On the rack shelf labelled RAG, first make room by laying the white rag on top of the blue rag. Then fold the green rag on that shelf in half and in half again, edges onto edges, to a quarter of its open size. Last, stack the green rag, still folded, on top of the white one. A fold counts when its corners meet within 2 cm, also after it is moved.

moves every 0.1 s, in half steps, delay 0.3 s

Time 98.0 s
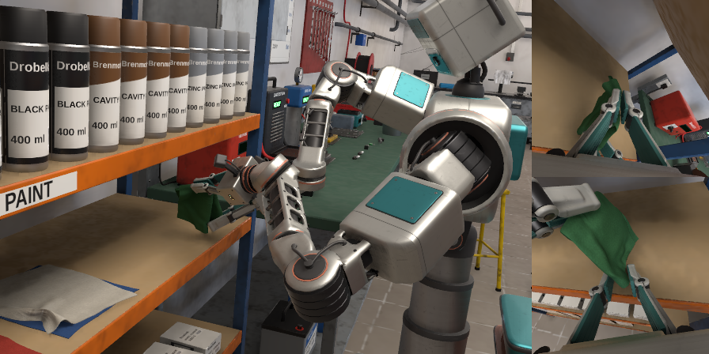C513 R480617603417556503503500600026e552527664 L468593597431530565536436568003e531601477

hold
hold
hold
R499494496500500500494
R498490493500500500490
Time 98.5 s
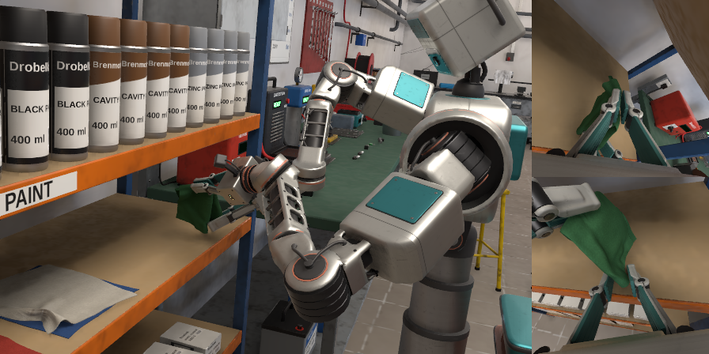C513 R480617603417556503503500600026e552527664 L468593597431530565536436568003e531601477

R497488490
R497490490500500500492
R497494490
R499496491500500500495
R499498491
R501498492
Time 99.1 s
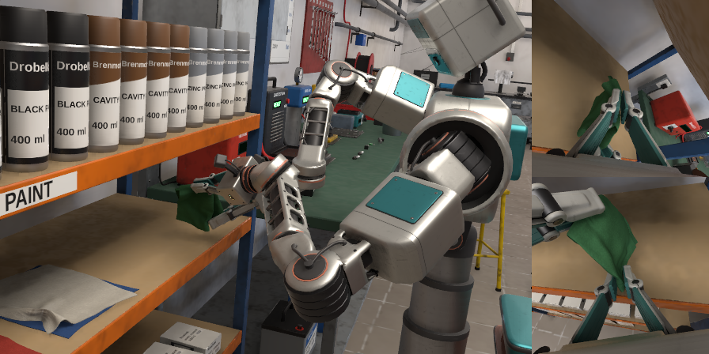C513 R479616602417556503503500600007e552527663 L468593597431530565536436568003e531601477

hold
hold
hold
hold
hold
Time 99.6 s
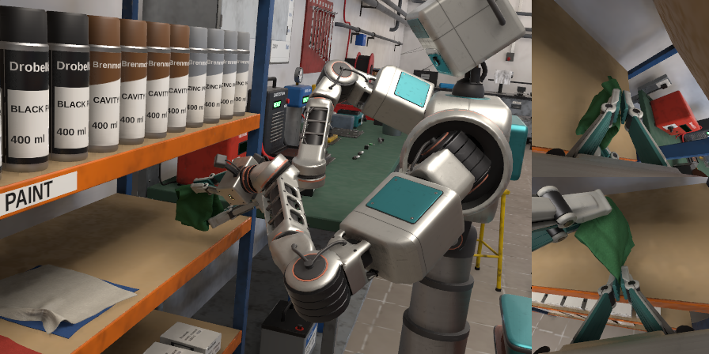C513 R479615600417556503503500600003e552527662 L468593597431530565536436568003e531601477

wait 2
R504492525500504500500
R508482548500506500500e509476527
R510468567499510502500e515462540
R509456569499510502500
R505450562501510503500
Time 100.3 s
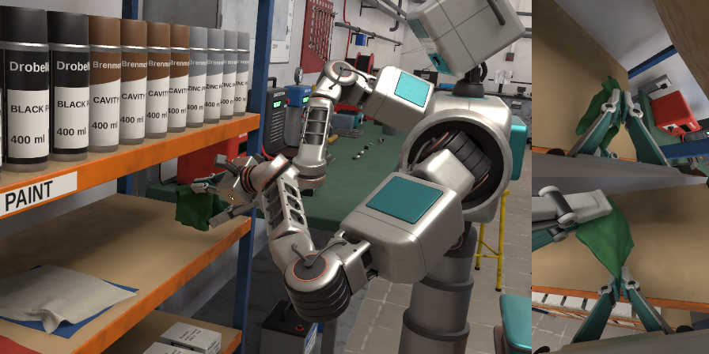C513 R480615602417556503504500600003e552525664 L468593597431530565536436568003e531601477

R502444552501508503500
R501444545501508504500
R500446536501506504500
R499462525
hold
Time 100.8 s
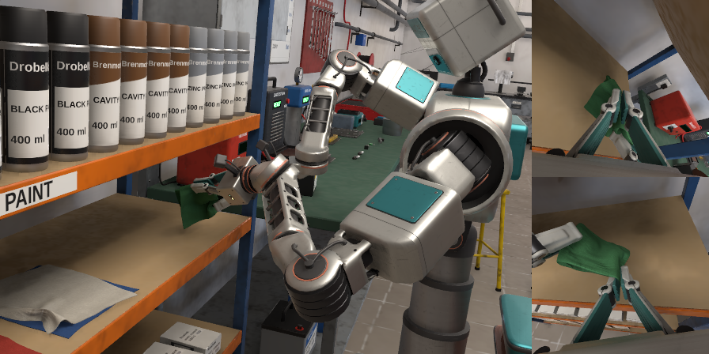C513 R481607613417555508509500600003e555518671 L468593597431530565536436568003e531600477

hold
hold
hold
hold
hold
